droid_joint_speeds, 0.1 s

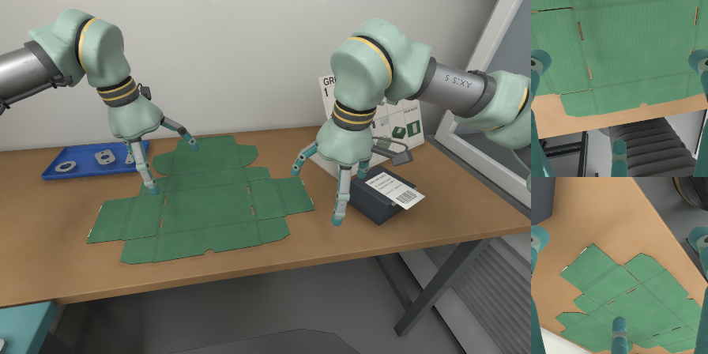R joints 101 44 -77 114 -129 129 97, 459 -204 161, 13 -1 -99, -31 95 -5, 140, tips 0 -78 147, 67 39 148, -67 39 148. L joints 105 29 -89 78 -112 109 -49, 586 133 168, 9 -17 -98, 42 -89 19, 138, tips 0 77 147, 67 -39 148, -67 -39 148. Torso joints 255. Base. Camera 111 -15 482, 77 -13 -63, -17 -99 0

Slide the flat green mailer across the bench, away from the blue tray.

[-0.03, -0.33, -0.11, -0.59, -0.14, -0.67, -1.01, 0.05, 0.000, 0.014, 0.020, -0.041, -0.021, 0.019, 0.046, -0.023, 0.019, -0.40, 0.25, 0.48, -0.16, -0.22, -0.69, 1.48, 0.12, 0.000, 0.066, -0.033, 0.111, -0.061, -0.042, -0.111, -0.061, -0.042, 0.000, 0.000, 0.000, 0.00]
